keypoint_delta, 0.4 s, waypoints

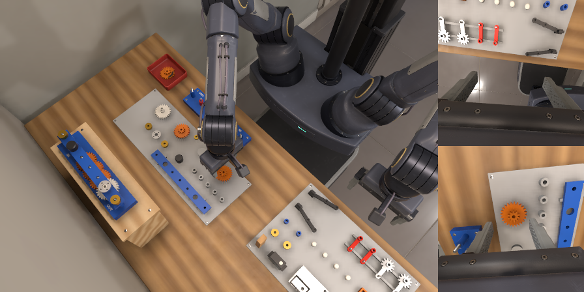R -30 931 353, 0 100 0, -74 1 -67, 60. L 324 821 214, 0 100 0, -70 0 71, 110. Base. Camera 990, -4 91 41, 100 4 0

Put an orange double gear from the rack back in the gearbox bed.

R500537492504501503497500496 L500500500
